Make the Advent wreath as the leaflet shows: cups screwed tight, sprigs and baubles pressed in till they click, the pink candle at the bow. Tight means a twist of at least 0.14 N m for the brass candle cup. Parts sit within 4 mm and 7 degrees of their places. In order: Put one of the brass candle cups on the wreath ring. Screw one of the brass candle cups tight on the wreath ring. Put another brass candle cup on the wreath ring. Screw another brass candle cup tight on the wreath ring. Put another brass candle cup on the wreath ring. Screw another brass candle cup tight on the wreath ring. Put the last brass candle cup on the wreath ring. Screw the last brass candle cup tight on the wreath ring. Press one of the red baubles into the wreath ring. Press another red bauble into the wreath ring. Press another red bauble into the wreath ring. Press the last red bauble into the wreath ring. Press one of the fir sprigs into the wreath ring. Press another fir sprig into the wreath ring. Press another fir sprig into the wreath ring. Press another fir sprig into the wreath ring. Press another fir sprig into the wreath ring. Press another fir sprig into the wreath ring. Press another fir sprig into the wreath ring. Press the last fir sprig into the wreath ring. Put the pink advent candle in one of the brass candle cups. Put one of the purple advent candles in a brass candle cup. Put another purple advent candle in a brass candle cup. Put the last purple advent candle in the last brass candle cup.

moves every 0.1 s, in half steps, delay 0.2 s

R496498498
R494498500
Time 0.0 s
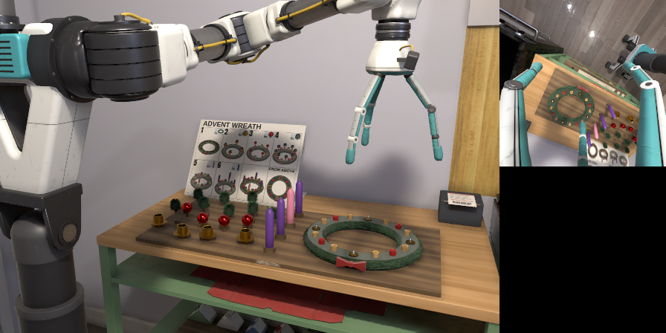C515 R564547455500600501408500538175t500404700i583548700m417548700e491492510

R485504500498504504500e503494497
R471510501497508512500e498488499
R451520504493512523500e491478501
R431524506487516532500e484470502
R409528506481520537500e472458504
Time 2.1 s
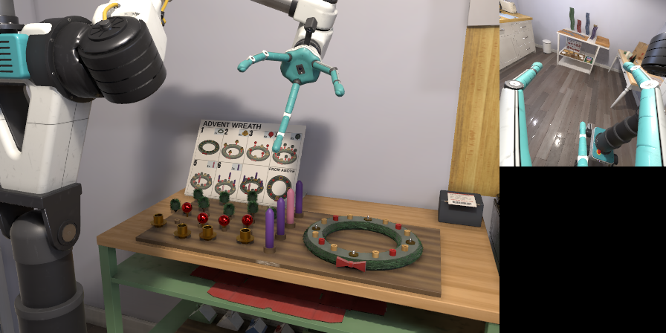C515 R516521442476537410410527535175t500404700i583548700m417548700e452454506

hold
hold
hold
hold
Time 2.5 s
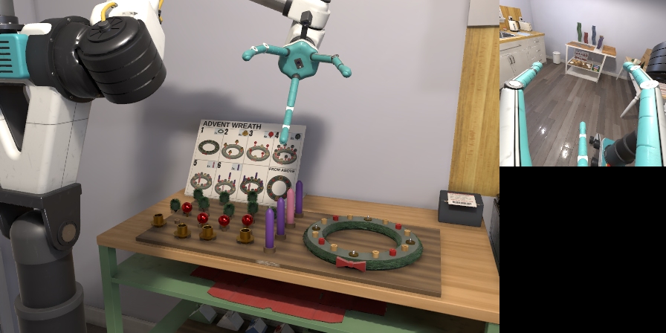C515 R518517442483531406409533527175t500404700i583548700m417548700e450452505

hold
hold
R493496497
hold
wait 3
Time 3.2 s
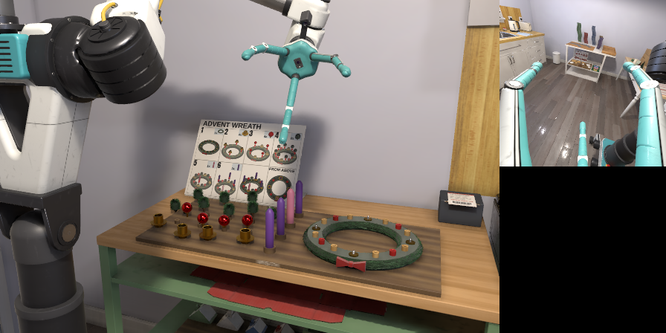C515 R518517441483531406409533527175t500404700i583548700m417548700e449452505

R487478488498516499500e537472483
R477458476496532498500e566448464
R474444468494542500500e583440454
R473444465493544501500e575458464
R472444469490544503500e564478474
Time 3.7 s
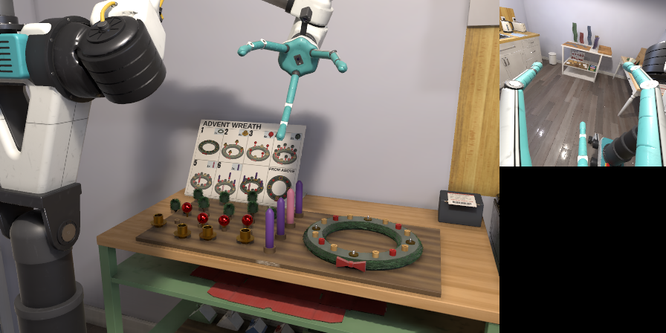C515 R516514440476530408412533534175t500404700i583548700m417548700e453448502

R471444471488544502500e558490485
R468442472487546501500e554498489
R467442476487544501500e548510498
R466444482486544503500
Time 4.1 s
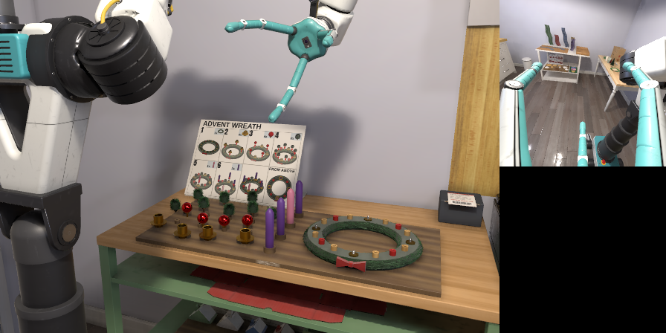C515 R510504436453526416423535554175t500404700i583548700m417548700e464441496

R466446488484540502500
R471452492484534502500e529534520
R474460496486528503500e515588560
R475468498488524504500e510656597
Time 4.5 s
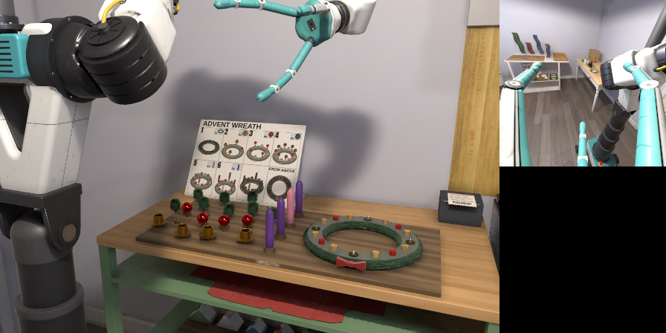C515 R503494433432519429439539569175t500404700i583548700m417548700e470442495

R475472503490522504500e517710606
R477474508490520503500e533744589
R480476507490518503500e555758555
R480476507488516502500
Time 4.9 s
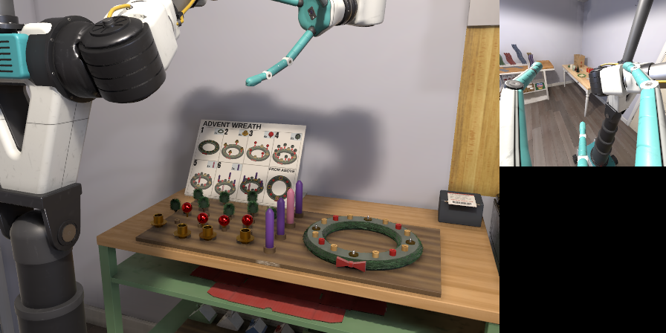C515 R499488434421513440450543575175t500404700i583548700m417548700e472463508

R480478507488516502500e579738487
R478478506491518501500e609756445
R475482514490520498500e643798392
R478484523490520498500e648754348
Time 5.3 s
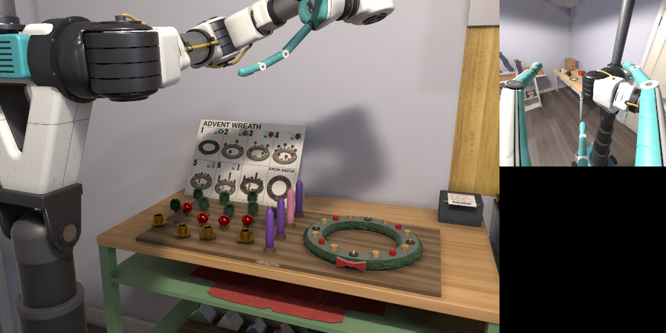C515 R496484436415510448458547578175t500404700i583548700m417548700e480498515

R477488525491520496500e642694320
R476492523494520493500e647648287
R477498525495520491500e653604251
R481504527496518490500e645556233
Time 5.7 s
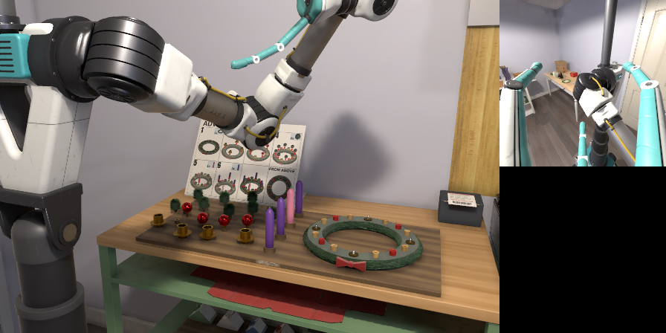C515 R492481440410509458468552580175t500404700i583548700m417548700e503543494

R482506527496518488500e617510258
R482508529499518487500e599464277
R480512533500520483500e581436300
R481516536501518481500e561428339
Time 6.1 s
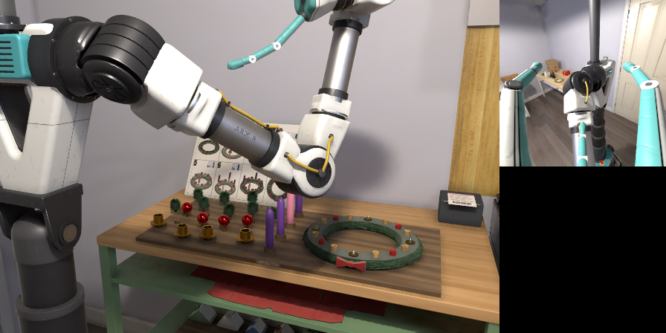C515 R490482445407514467480556581175t500404700i583548700m417548700e527555452

R483520536501520477500e541432387
R484528545502520473500e529440423
R483538553503524467500e522446451
R482546560502524462500e520444456
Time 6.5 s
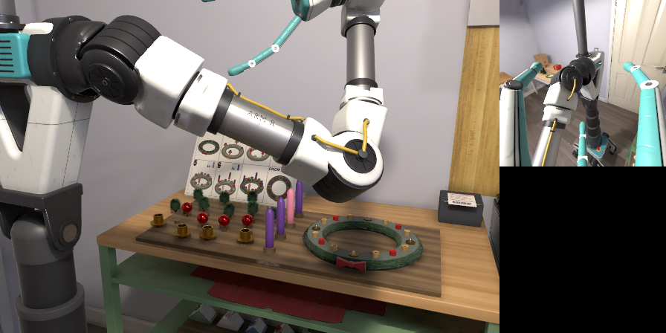C515 R487486452406524477494557582175t500404700i583548700m417548700e538544423

R481552563501524460500e520432445
R479560567501524460500e519410426
R480568570501522460500e516388412
R480578570499522459500e511378420
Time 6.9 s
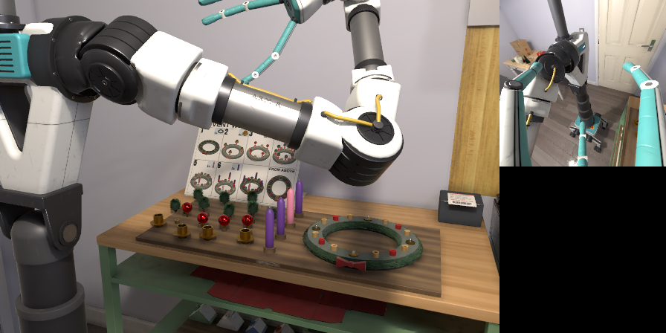C515 R485495463411543489517556581175t500404700i583548700m417548700e542533414

R481582574499520459500e508420469
R481586579499520459500
R478586586499518461500
R477588590497518460500
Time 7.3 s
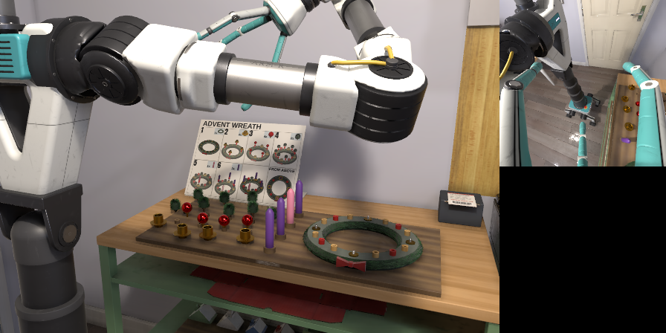C515 R484510475423564498539550577175t500404700i583548700m417548700e544514403

R474592585495516459500
R477592579495516459500e498520575
R479594578494514461500e498508564
R480596581494514461500e495504571
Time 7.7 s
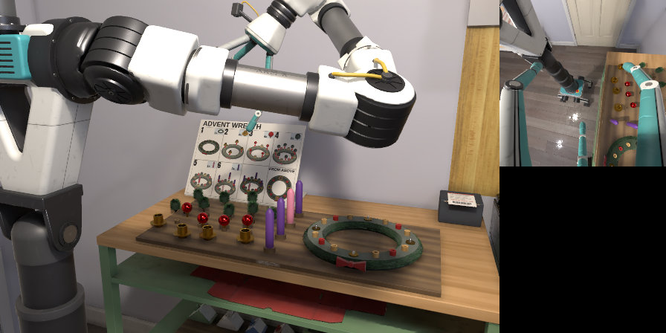C515 R482527490440580503557540571175t500404700i583548700m417548700e546521419

R476600581495514459500e493500577
R476600581495514459500e487500585
R476596581495512459500e484492588
R477594579495512459500e481486589
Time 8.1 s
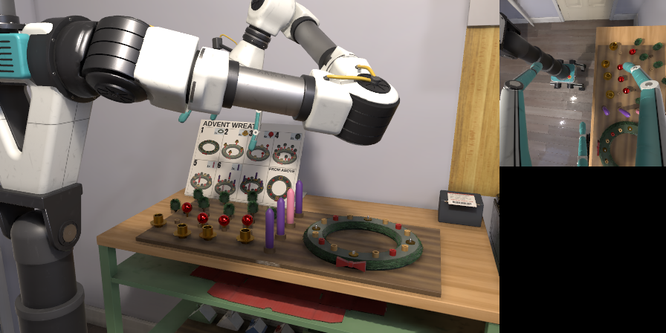C515 R480545504460592503571529564175t500404700i583548700m417548700e545523434

R478592575497512460500e477478588
R479584567498512462500e477488577
R484572556499510470500e476496566
R485554542498508478500e479494552
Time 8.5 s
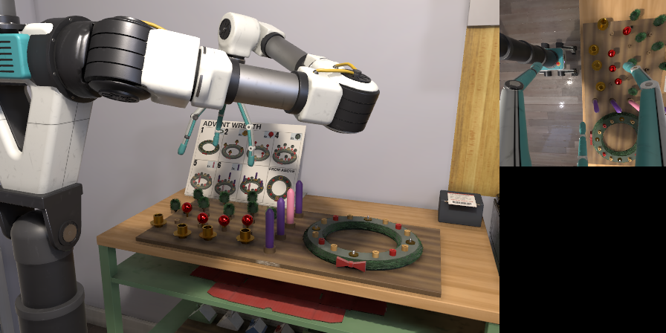C515 R479563518483599500580513558175t500404700i583548700m417548700e541521452

R491536529500504485500e490484530
R494518515501502492500
hold
hold
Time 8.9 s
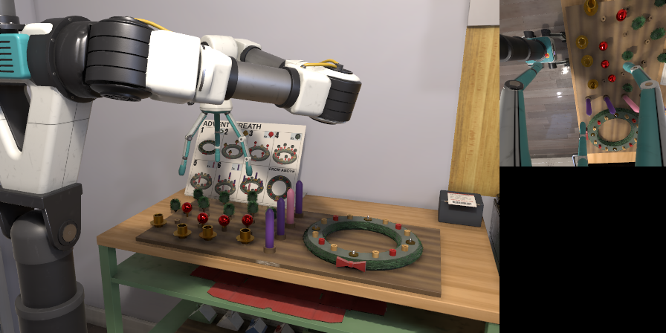C515 R478574527499600499584502554175t500404700i583548700m417548700e537519463

hold
hold
hold
hold
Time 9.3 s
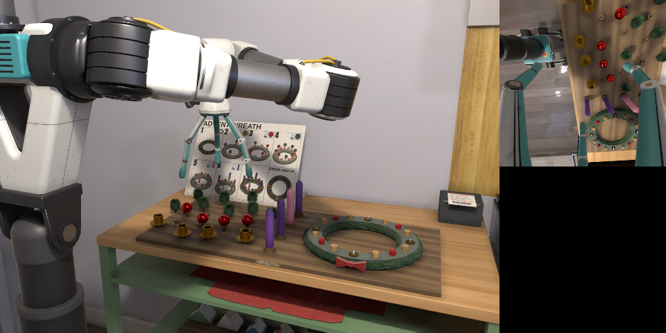C515 R478575527500600499584500554175t500404700i583548700m417548700e537518464

hold
Re501508498
R496496498e503510499
Re503516499
Re502514501
Re502516501
Re502518501
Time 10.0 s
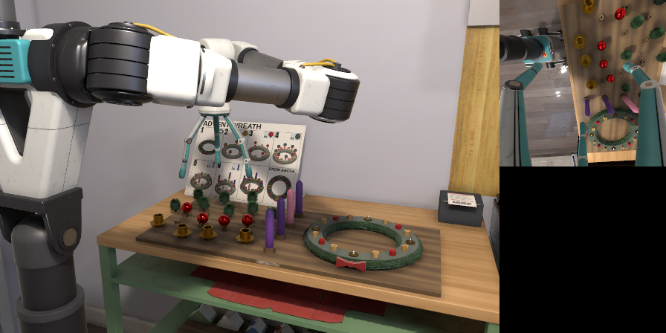C515 R478575527500600499584500554175t500404700i583548700m417548700e537520464

Re503520503
Re503522503
Re502526505
Re501528507
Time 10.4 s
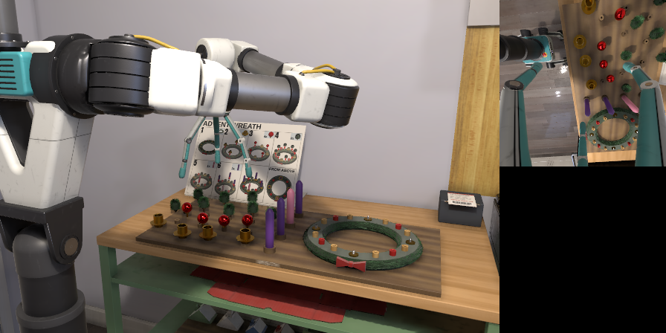C515 R478575527500600499584500554175t500404700i583548700m417548700e537523465

Re501528507
R496496498e501530509
Re501530509
Re501530509
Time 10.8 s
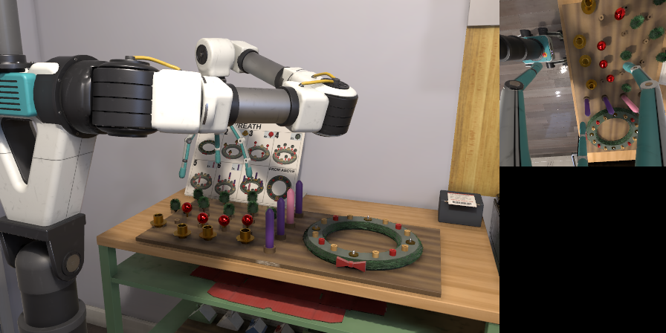C515 R478575527500600499584500554175t500404700i583548700m417548700e537527467

Re501528509
Re503526510
Re502530512
Re501532513
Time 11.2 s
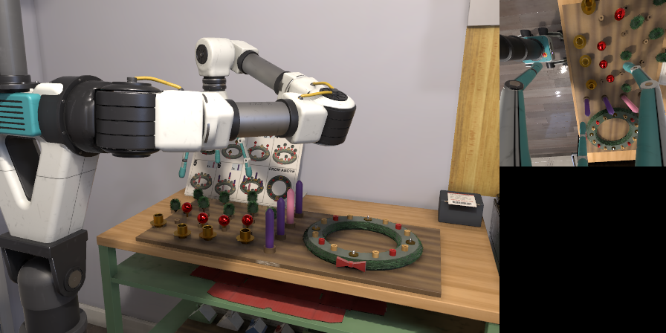C515 R478574528500600500584500554175t500404700i583548700m417548700e537532469

Re501532513
Re502524512
Re505518509
Re506512507
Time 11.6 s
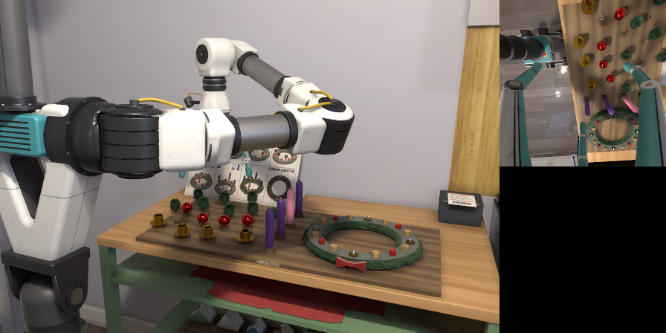C515 R478574528500600499584500554175t500404700i583548700m417548700e537537472

Re507510505
Re507506503
R497498497e507508503
Re507510505
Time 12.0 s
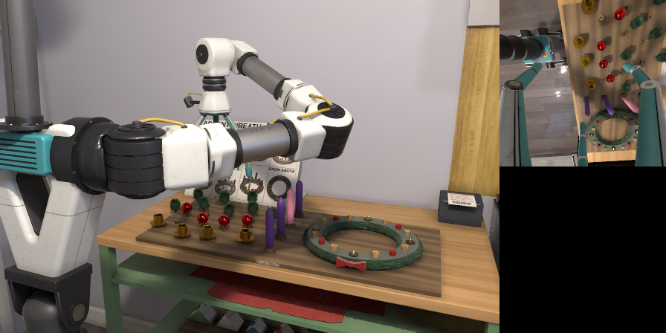C515 R478574528500600500584500554175t500404700i583548700m417548700e537539474

Re506512507
Re505510504
Re505508504
R496498498e504506502
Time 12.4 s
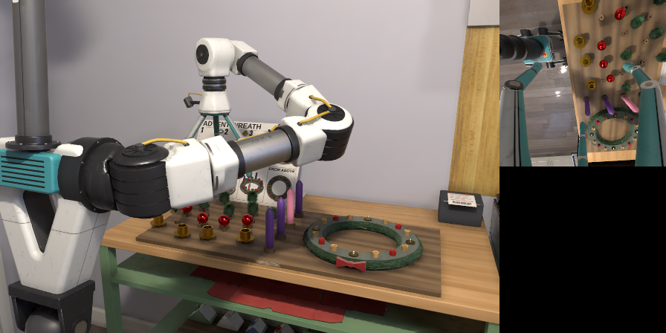C515 R478575527500600499584500554175t500404700i583548700m417548700e538540476

Re504506500
Re504508500
Re504508500
R496500498
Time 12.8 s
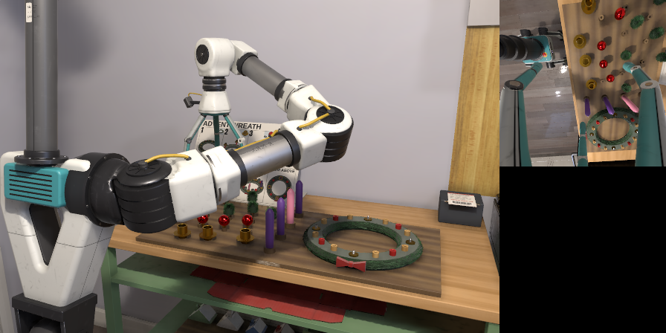C515 R478574527500600499584500554175t500404700i583548700m417548700e538541477

hold
R498500499
hold
hold
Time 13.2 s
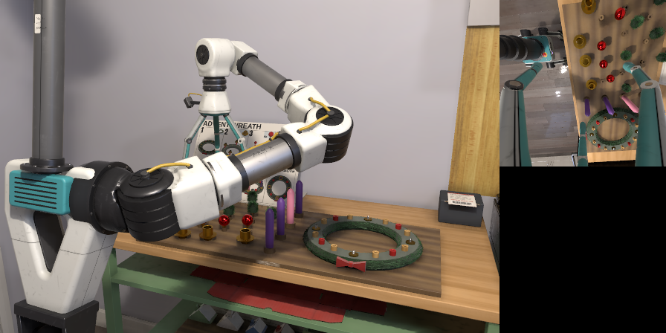C515 R478575528500600499584500554175t500404700i583548700m417548700e539542477

hold
hold
R496498498
Re503486486
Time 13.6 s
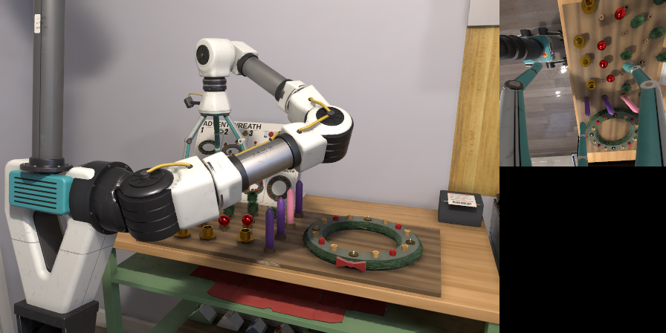C515 R478575527500600499584500554175t500404700i583548700m417548700e539542477

Re502466473
hold
Re500440452
Re498418436
Re494416435
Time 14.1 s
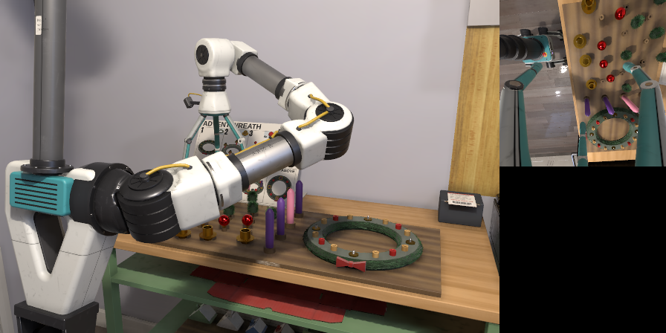C515 R478575527500600499584500554175t500404700i583548700m417548700e539539476

Re490436451
R497500501500500500500e488442456
Re486442455
Re486454466
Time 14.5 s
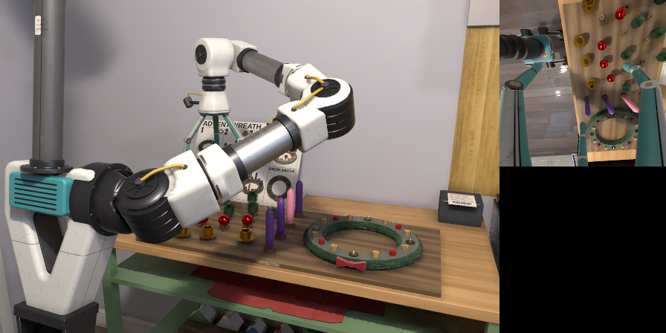C515 R478575527500600499584500554175t500404700i583548700m417548700e537526466

hold
hold
hold
hold
